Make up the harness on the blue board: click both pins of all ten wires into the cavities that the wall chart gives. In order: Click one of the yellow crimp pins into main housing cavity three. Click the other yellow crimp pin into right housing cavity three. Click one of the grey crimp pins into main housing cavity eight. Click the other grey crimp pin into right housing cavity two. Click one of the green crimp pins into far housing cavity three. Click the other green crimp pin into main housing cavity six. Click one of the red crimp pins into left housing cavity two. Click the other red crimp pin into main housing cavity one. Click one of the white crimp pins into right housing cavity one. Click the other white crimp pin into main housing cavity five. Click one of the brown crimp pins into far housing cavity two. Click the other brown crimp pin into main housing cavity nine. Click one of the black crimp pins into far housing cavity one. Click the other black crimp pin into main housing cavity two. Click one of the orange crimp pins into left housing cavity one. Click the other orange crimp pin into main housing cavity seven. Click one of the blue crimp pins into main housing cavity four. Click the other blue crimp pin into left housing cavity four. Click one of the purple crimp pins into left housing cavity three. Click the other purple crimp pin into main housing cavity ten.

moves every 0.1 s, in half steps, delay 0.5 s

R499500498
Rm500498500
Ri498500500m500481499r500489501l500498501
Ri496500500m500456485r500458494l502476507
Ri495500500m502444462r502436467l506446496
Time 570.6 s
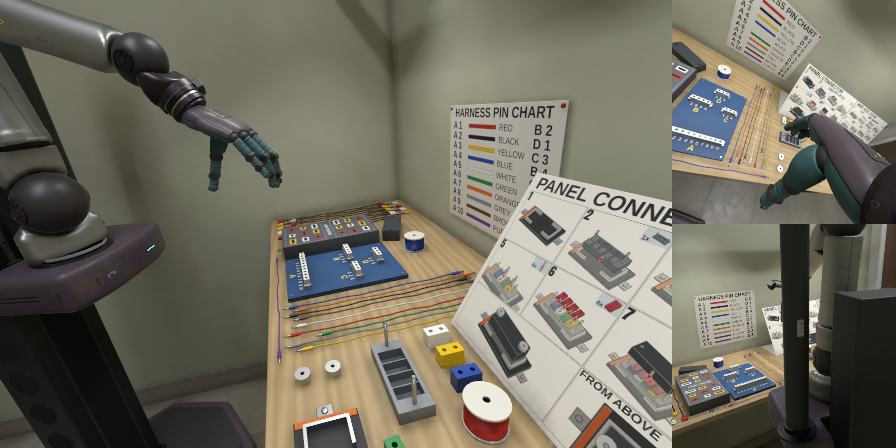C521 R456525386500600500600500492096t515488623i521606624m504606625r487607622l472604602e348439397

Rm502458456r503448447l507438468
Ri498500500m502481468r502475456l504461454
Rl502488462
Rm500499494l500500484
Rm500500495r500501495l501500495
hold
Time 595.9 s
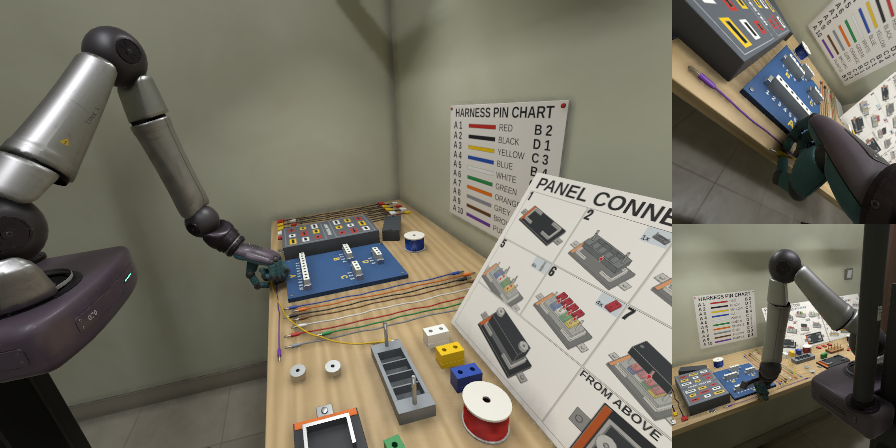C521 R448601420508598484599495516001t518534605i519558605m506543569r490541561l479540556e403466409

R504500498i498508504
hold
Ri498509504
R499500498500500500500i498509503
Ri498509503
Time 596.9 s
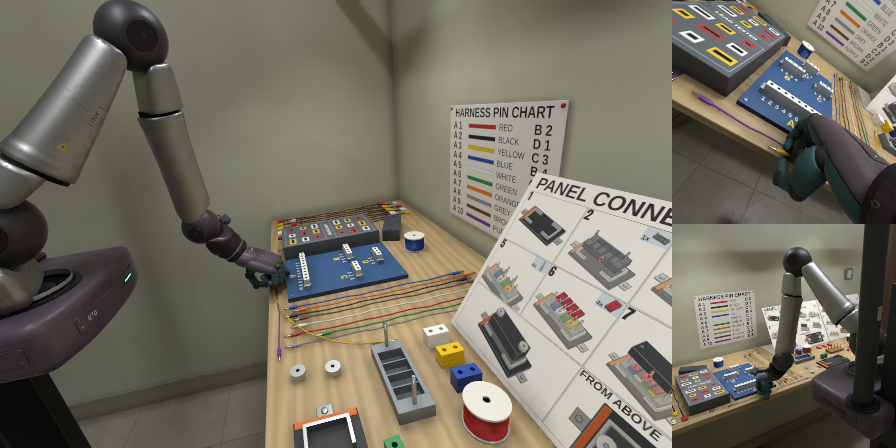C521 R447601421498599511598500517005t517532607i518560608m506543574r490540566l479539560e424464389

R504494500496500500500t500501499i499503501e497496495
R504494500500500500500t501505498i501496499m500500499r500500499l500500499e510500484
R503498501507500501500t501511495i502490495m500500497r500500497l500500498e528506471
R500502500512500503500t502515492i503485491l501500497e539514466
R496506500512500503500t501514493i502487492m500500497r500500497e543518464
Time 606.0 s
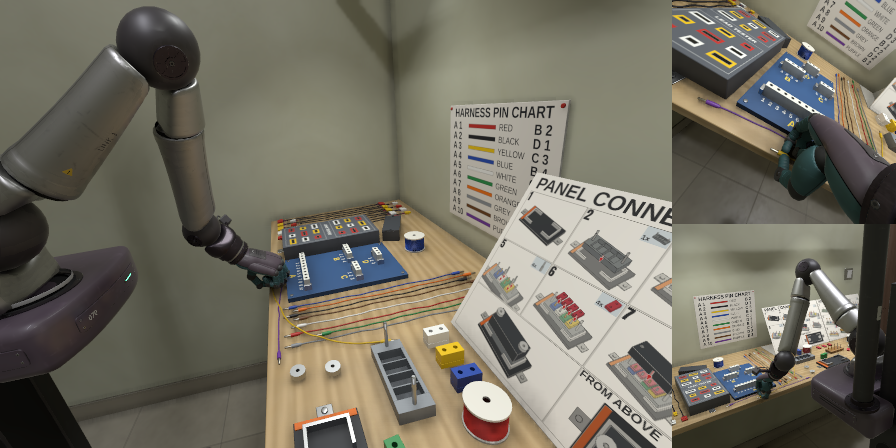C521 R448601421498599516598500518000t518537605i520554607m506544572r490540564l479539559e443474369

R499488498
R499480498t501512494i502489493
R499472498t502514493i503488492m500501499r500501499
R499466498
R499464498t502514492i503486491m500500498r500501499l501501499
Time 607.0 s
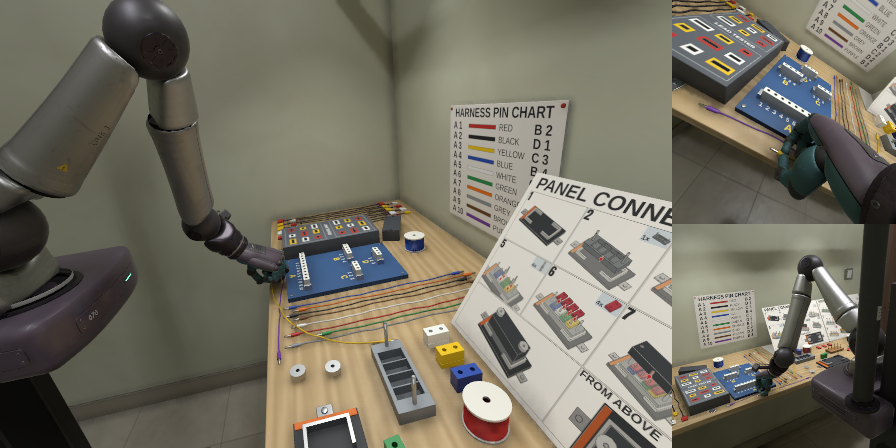C521 R448598421497599515598500518000t518538606i519553608m506544566r490541559l478540554e440470367

Rt500508495i501492494
R499478494494500496500
R499440489483502492500
R499410474471504485500
R496396455463506482500t501509495i502491494
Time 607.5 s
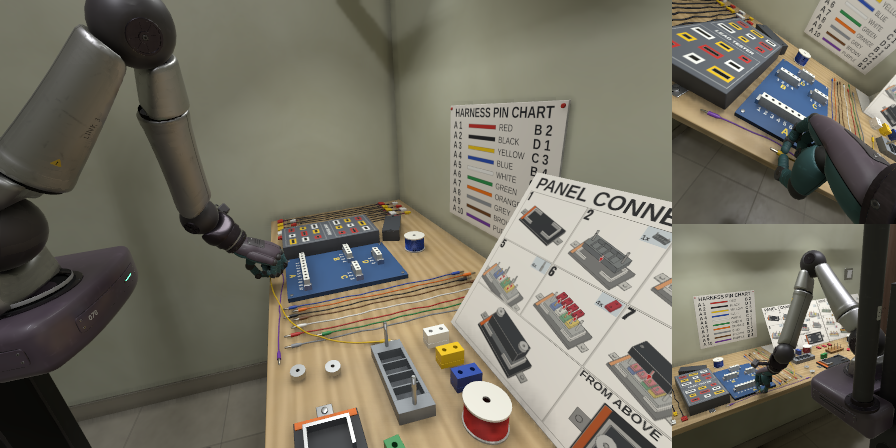C521 R448594421497599515598500518000t518538606i519553608m506545565r490543558l478541552e437467366

R496400431457506480500t501511494i502489493
R496406413456506481500t502513493i503487492
R498412402454506482500t502515491i503486490
R498414397455506484500t502516490i503484489
R496414393455506484500t503518488i504483487
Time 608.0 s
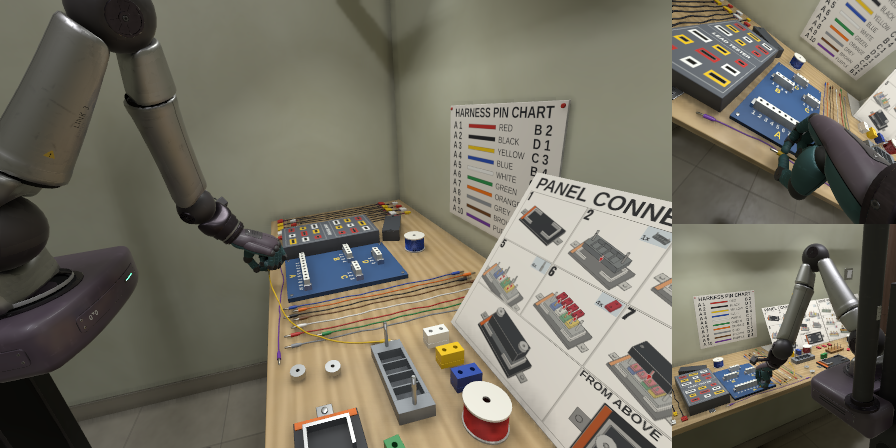C521 R448587420501600508598498517000t518538606i519553608m506545563r490543556l478541551e429459367

R496412393457506485500
R486408405458504487500
R466402428460504490500
R461416474461504492500
R473444531462504494500
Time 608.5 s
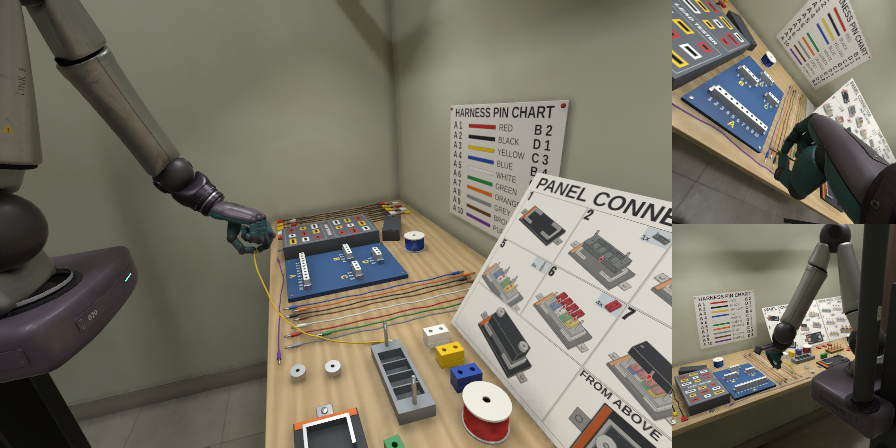C521 R449568402514596478598489515000t518538606i519553608m506545563r490543556l478541551e405444362

R502484579465504497500
R534520605466504498500
R557542615469504499500
R567554614470502501500e659596626
R571556612472502502500
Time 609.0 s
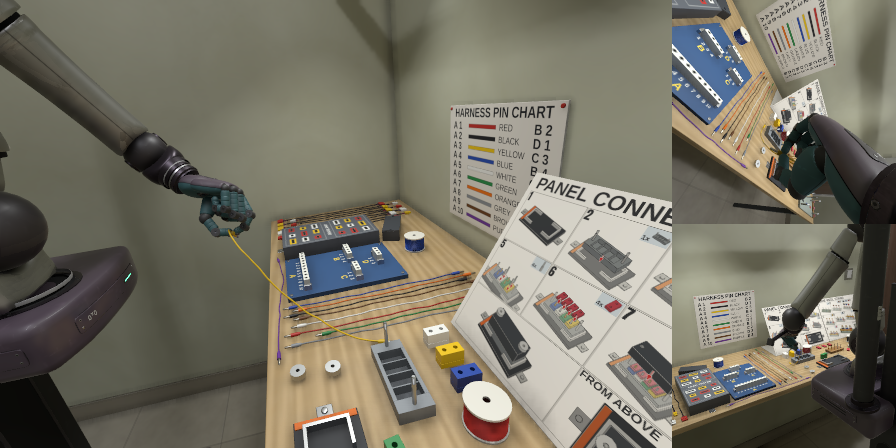C521 R446550385521586453597484516000t518538606i519553608m506545563r490543556l478541551e382438354

R572556610476502505500
R571560608478500506500
R567568603481500507500
R557584588482498509500
R542604566485498511500e547614580
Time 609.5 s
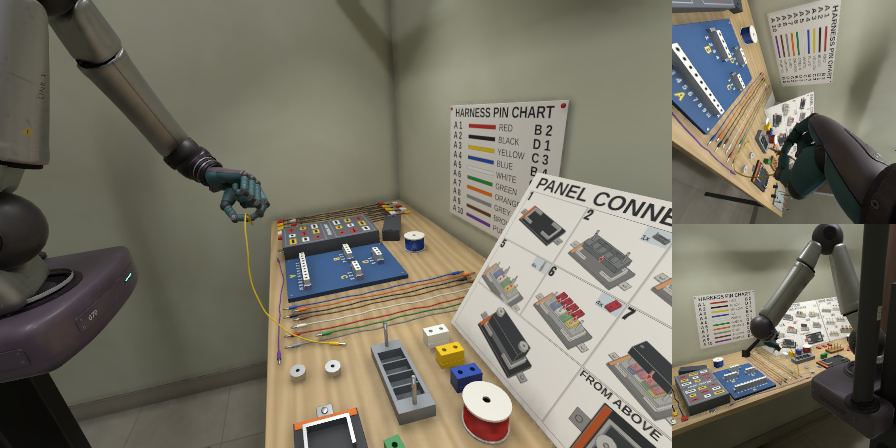C521 R451550403521570432598487517000t518538606i519553608m506545563r490543556l478541551e410448373

R529612542489498510500e539606563
R516606524e529590548
R507580510
R502546504
Rt501513492i503486490l500501500
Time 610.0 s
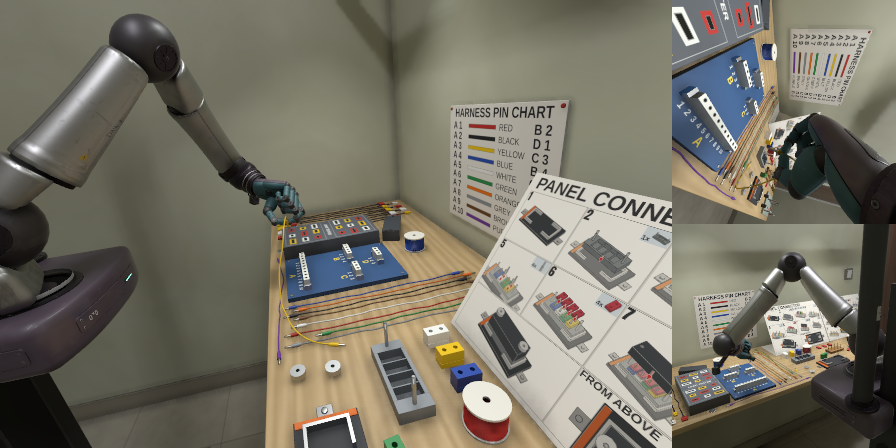C521 R465563425517559421598495517000t518538606i519553608m506545563r490543556l478541551e426470395

Rt501509495i502490493m500500499r499500499
Rt501508496i502491494
hold
hold
hold
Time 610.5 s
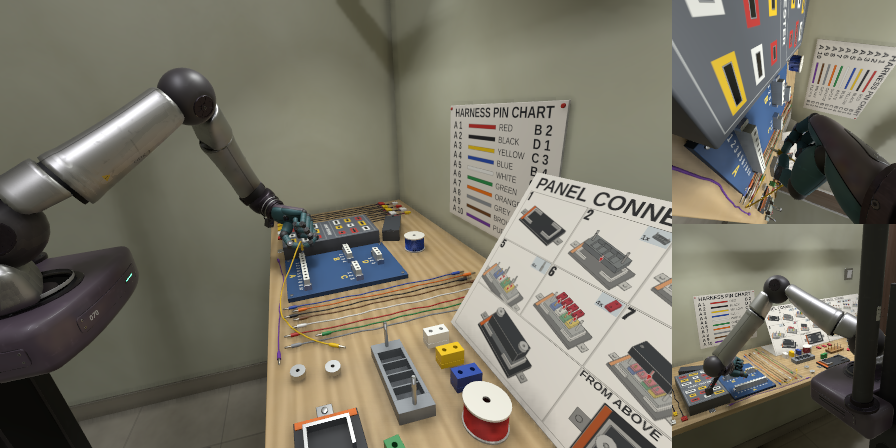C521 R469582431515555418598500518000t518538606i519553608m506545563r490543556l478541551e432487405

hold
hold
hold
hold
hold
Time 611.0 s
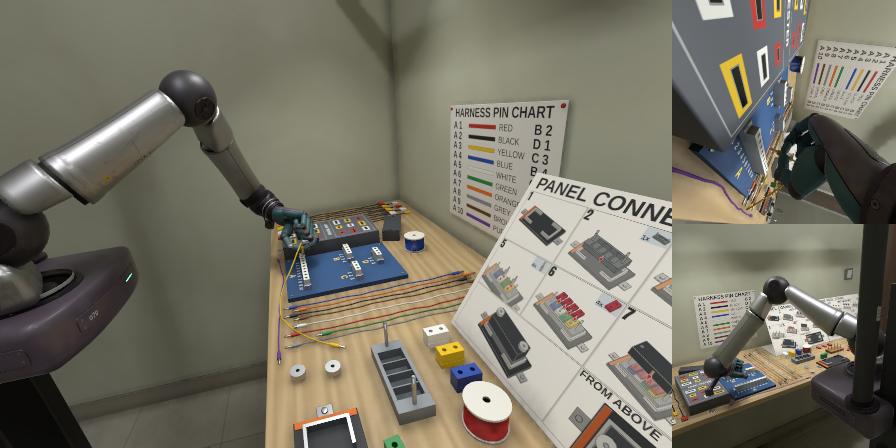C521 R469583431515556418598500518000t518538606i519553608m507545562r489543555l478542550e432487405

hold
hold
hold
hold
hold
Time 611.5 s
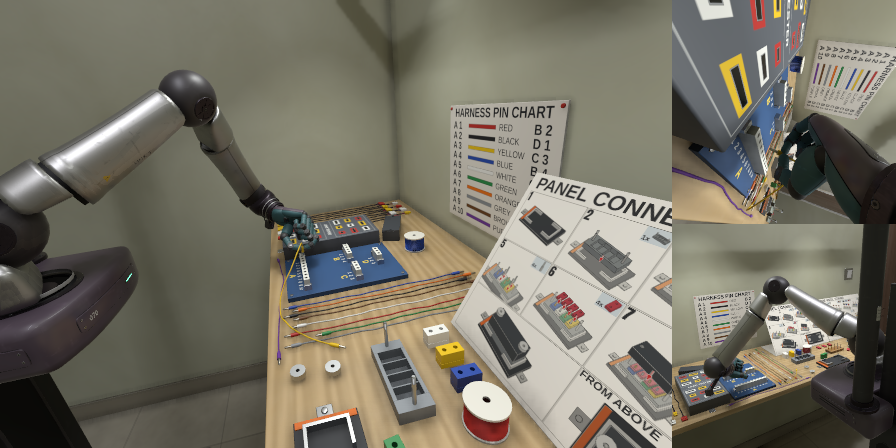C521 R469582431515556418598500518000t518538606i519553608m507545562r489543555l478542550e432487405

hold
hold
hold
hold
hold
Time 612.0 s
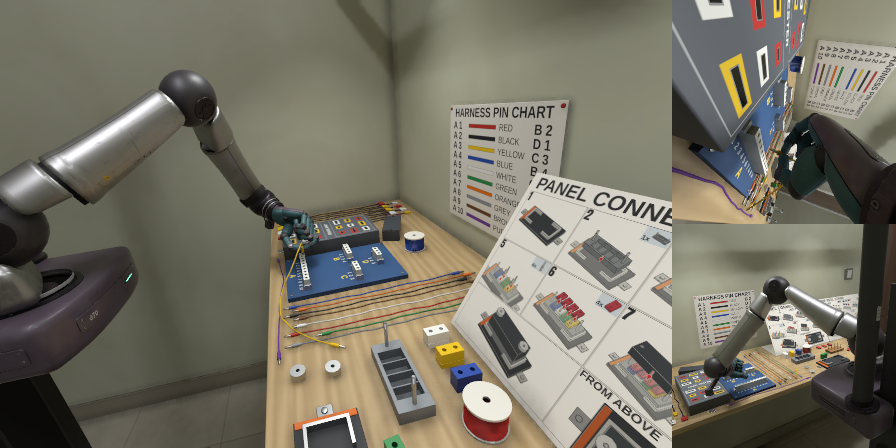C521 R469582431515556418598500518000t518538606i519553608m507545562r489543555l478542550e432487405

R498508496
R496514495
R496518495
R496516500
R496512502
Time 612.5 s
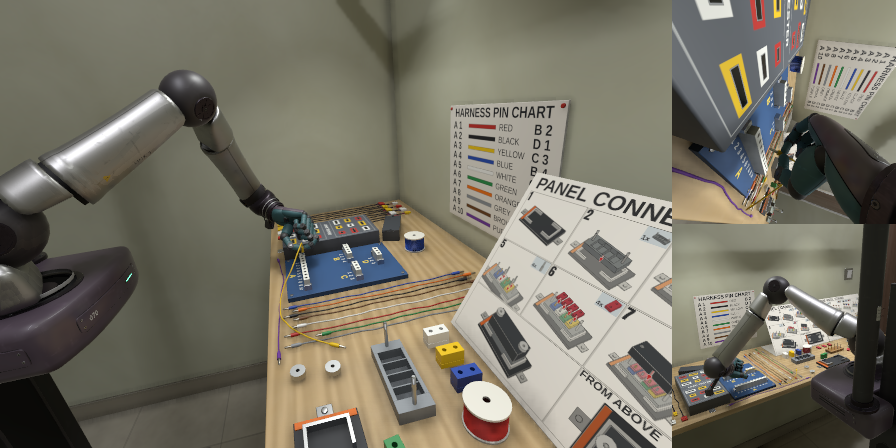C521 R469582431515556418598500518000t518538606i519553608m507545562r489543555l478542550e432487405

R494506505
R492504506i502490494m500500501
R491504509t502511494i502489492
R493504512t503513493i503487491
R492504515t503515492i503485490
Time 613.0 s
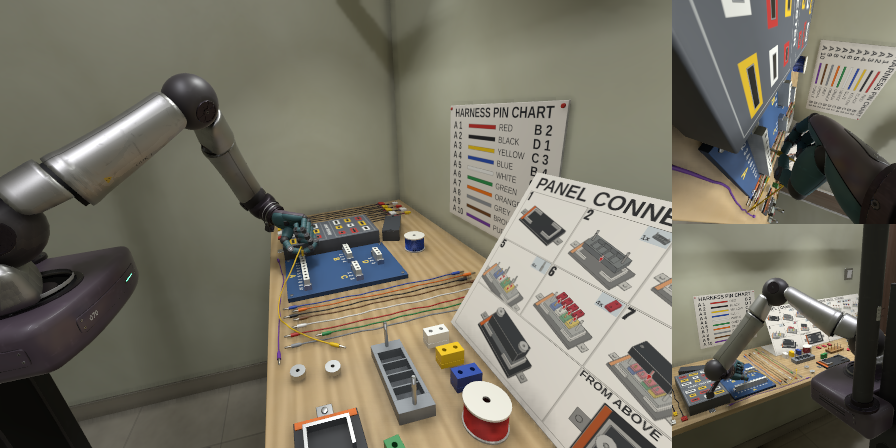C521 R469585431515556418598500518000t518538606i519553608m507545562r489543555l478542550e432489406

R492504515t503514492i503486490
R491504513
R491506513t504516490i504484487
R492506511t504518489i504482486
R490506507
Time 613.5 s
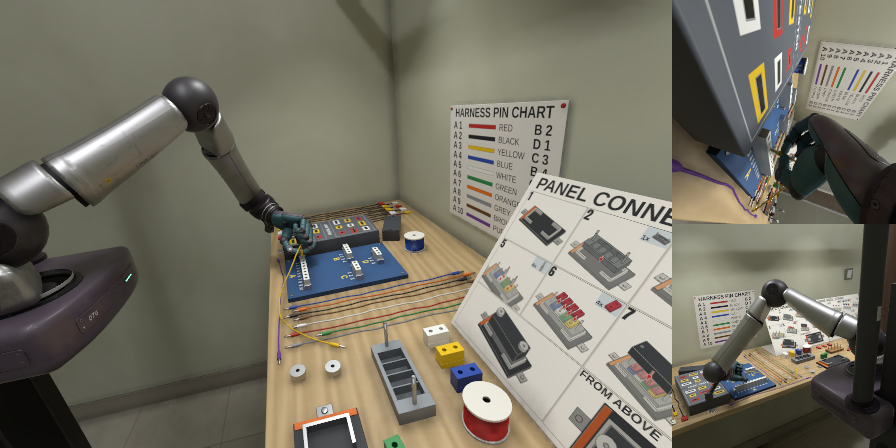C521 R468586432515556418598500518000t517538606i520553608m507545563r489543555l478542550e432490407

hold
R490506498
R491506495501500502500
R492508493
R497508493
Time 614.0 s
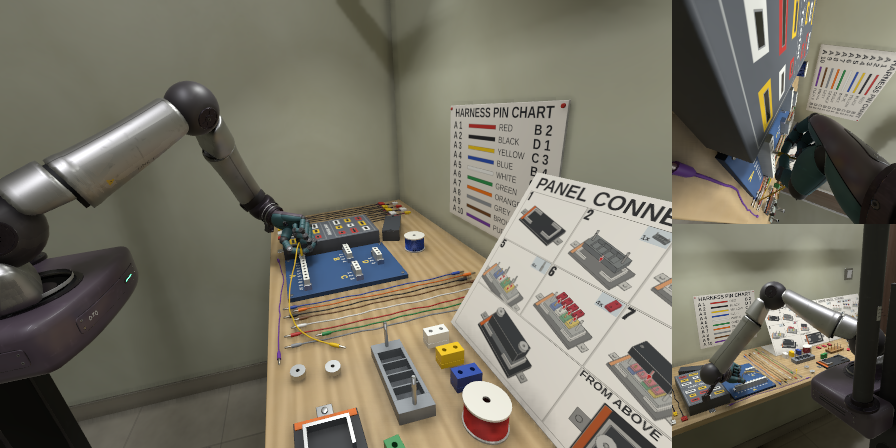C521 R467587435515555418598500518000t517538607i519554609m507545563r489543555l478542550e431492409

R497508495
R498508496
R497506499
R495506498
hold
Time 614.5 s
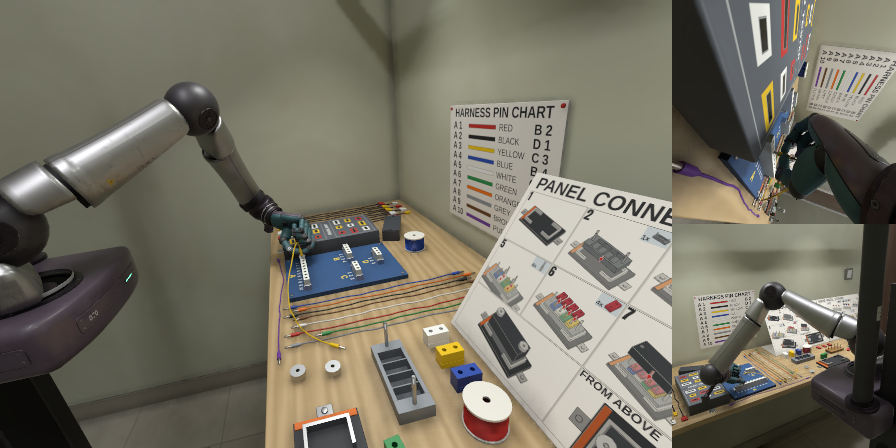C521 R467587435515556418598499518000t517538607i519555609m507545563r489543555l478542550e431492409

hold
R495502498t502509495i502489493
R495500498t500499500i500499500
R497492495504500503500t500498500i500502500
R500482491508500503500t500495500i499504500
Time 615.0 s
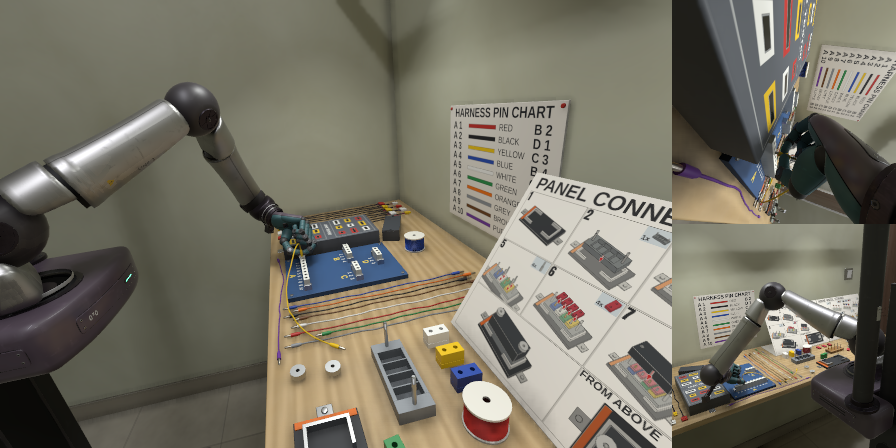C521 R467587435515556418598500518000t517538607i519554609m507545563r489543555l478542550e431492409

R506474488512500501500t500493501i499508499m500499503r500499502l500499502e510472471
R507472488512500501500t500497500i499506499m500499506r500498506
R505480491t501499500i500503499r500499504l501498504
Rm500500506r501499507l501498506
Ri500499499m500500505r501499505l501499503
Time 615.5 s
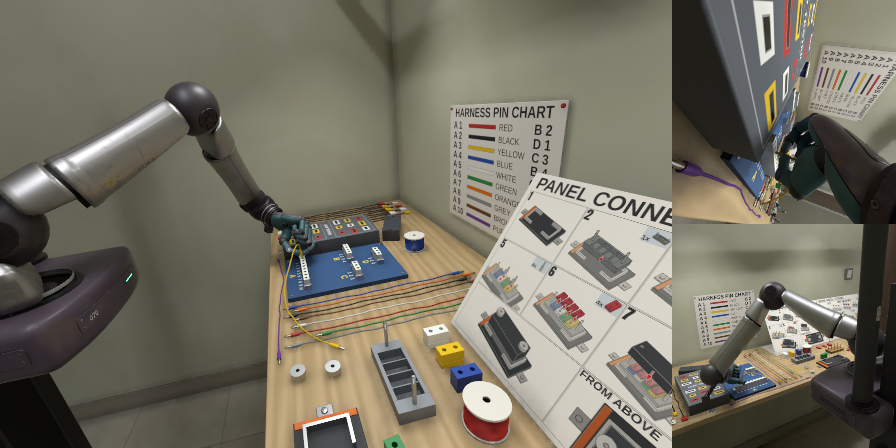C521 R467587435515557419598500518000t517537607i519556610m507545563r489543555l478542550e431492409

Rt500505500i500494500m500499505r500499505l501499505
R501500497
Rt500504500i501495500
Ri501494499
Ri501494499
